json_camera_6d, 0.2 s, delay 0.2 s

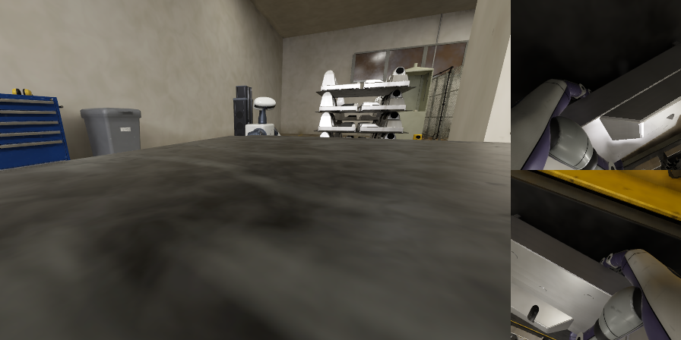R 559 156 1646, 73 -13 67, 0 98 20, 96, tips 15 -12 123, 20 107 123, 4 106 125, -13 107 122, -29 106 102. L 657 113 1825, -17 25 -95, -5 -97 -24, 96, tips 15 12 123, 21 -102 125, 5 -104 125, -12 -107 121, -26 -96 105. Base. Camera 767, 0 -97 -24
{"right": {"position": [0.559, 0.156, 1.646], "rotation": [0.680, 0.152, -0.717, -0.005, 0.979, 0.203], "gripper": 0.096, "thumb": [0.015, -0.012, 0.123], "index": [0.020, 0.107, 0.123], "middle": [0.004, 0.106, 0.125], "ring": [-0.013, 0.107, 0.122], "little": [-0.029, 0.106, 0.102]}, "left": {"position": [0.657, 0.113, 1.825], "rotation": [0.984, -0.005, -0.176, -0.048, -0.969, -0.244], "gripper": 0.096, "thumb": [0.015, 0.012, 0.123], "index": [0.021, -0.102, 0.125], "middle": [0.005, -0.104, 0.125], "ring": [-0.012, -0.107, 0.121], "little": [-0.026, -0.096, 0.105]}, "base": [0.000, 0.000, 0.000]}

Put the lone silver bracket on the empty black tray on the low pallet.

{"right": {"position": [0.551, 0.161, 1.623], "rotation": [0.659, 0.181, -0.730, -0.119, 0.983, 0.137], "gripper": 0.090, "thumb": [0.015, -0.012, 0.123], "index": [0.021, 0.092, 0.127], "middle": [0.004, 0.109, 0.125], "ring": [-0.013, 0.108, 0.121], "little": [-0.029, 0.101, 0.104]}, "left": {"position": [0.673, 0.108, 1.845], "rotation": [0.990, 0.034, -0.139, -0.023, -0.921, -0.388], "gripper": 0.096, "thumb": [0.015, 0.012, 0.123], "index": [0.021, -0.091, 0.127], "middle": [0.005, -0.119, 0.121], "ring": [-0.012, -0.107, 0.121], "little": [-0.025, -0.088, 0.109]}, "base": [0.000, 0.000, 0.001]}
